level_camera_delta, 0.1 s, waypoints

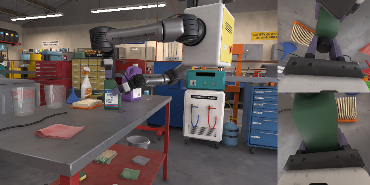R -151 142 1213, -91 42 5, 6 0 100, 58. L -191 41 1216, 0 100 0, 11 0 -99, 34. Base. Camera 1135, 0 12 99, 100 -2 0

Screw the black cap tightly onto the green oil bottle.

R500500501500499501490 L499499500500540500496 B500500500
